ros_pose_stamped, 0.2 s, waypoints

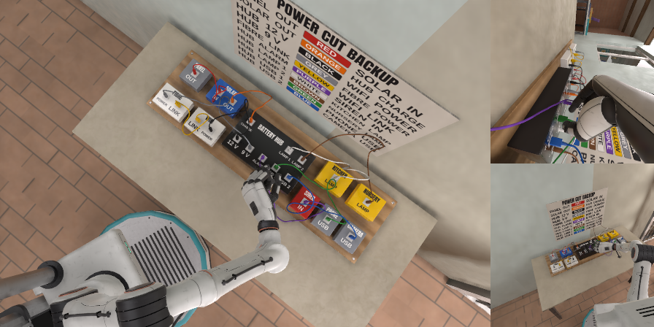R 739 72 115, 79 37 -50, -37 92 10, 11, tips 21 43 177, 22 90 178, 9 62 98, -14 57 86, -31 56 78. Base. Camera 592 -3 1277, 7 13 -99, 86 -51 0
pose: {position: {x: 0.7388, y: 0.0721, z: 0.1152}, orientation: {x: -0.139, y: 0.854, z: 0.138, w: 0.482}}
gripper: {position: 0.0114}
thumb: {thumb_x: 0.0214, thumb_y: 0.0432, thumb_z: 0.1767}
index: {index_x: 0.0218, index_y: 0.0901, index_z: 0.1781}
middle: {middle_x: 0.0095, middle_y: 0.0616, middle_z: 0.0981}
ring: {ring_x: -0.0141, ring_y: 0.0569, ring_z: 0.0859}
little: {little_x: -0.0312, little_y: 0.0564, little_z: 0.0780}
base: {forward: 0.0000, left: 0.0000, turn_left: 0.000}

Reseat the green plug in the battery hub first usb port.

pose: {position: {x: 0.7186, y: 0.0647, z: 0.1299}, orientation: {x: -0.139, y: 0.854, z: 0.138, w: 0.481}}
gripper: {position: 0.0107}
thumb: {thumb_x: 0.0216, thumb_y: 0.0432, thumb_z: 0.1768}
index: {index_x: 0.0216, index_y: 0.0898, index_z: 0.1780}
middle: {middle_x: 0.0089, middle_y: 0.0624, middle_z: 0.1020}
ring: {ring_x: -0.0146, ring_y: 0.0577, ring_z: 0.0913}
little: {little_x: -0.0299, little_y: 0.0556, little_z: 0.0793}
base: {forward: -0.0002, left: -0.0001, turn_left: 0.000}
